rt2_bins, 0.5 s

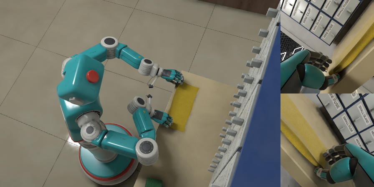R 359 -175 19, 23 -20 -95, 72 -63 30, 23, tips 10 15 82, 14 48 82, 3 47 83, -8 45 80, -19 46 72. L 478 -37 19, 49 -42 -77, -57 51 -64, 22, tips 10 -15 82, 14 -48 83, 3 -47 82, -8 -46 80, -19 -47 72. Camera 230 -578 1268, 5 41 -91, 92 -37 -12

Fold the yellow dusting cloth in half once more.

0 126 130 139 133 133 128 166 128 128 128 128 128 128 128 128 128 128 128 128 128 129 128 122 132 140 138 140 128 164 128 128 128 128 129 128 128 128 128 128 128 128 128 128 128
